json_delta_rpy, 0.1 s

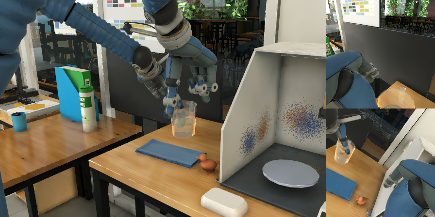R 671 -236 294, 0 0 -100, 100 0 0, 111, tips 26 -18 196, 27 167 197, 11 70 120, -18 64 107. L 973 85 191, 50 -20 -84, -51 -85 -10, 154, tips 27 17 196, 37 -167 198, 7 -168 200, -22 -169 194. Camera -74 -804 585, 71 64 -31, 66 -75 -3

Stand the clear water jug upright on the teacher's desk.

{"right": {"position": {"x": 0.0, "y": -0.1, "z": 0.0}}, "left": {"position": {"x": 0.0, "y": -0.1, "z": 0.0}}}
